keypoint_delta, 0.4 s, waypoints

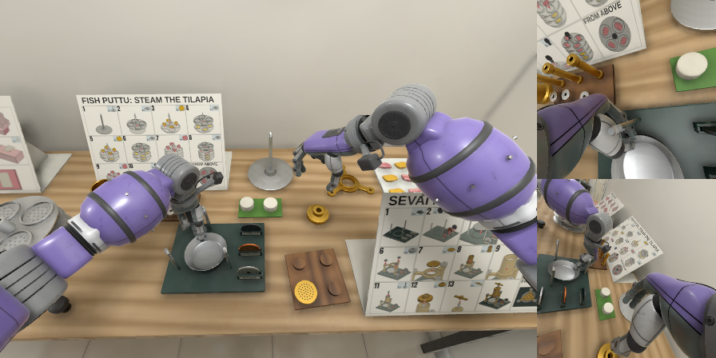R 102 387 353, 0 100 0, -76 0 64, 60, tips 15 10 124, 24 85 125, 7 85 125, -10 40 66. L -185 588 322, 21 82 -53, 46 -56 -69, 0, tips 16 -40 124, 26 -49 124, 8 -51 124, -11 -43 56. Base. Head 0 48. Camera 621, 0 74 67, 100 0 0

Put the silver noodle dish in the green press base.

R500500500497499503503499498i500500500r500500500 L497504502500497497496502503t505473487i494512494m498510494r500500500 B500500500 E500500
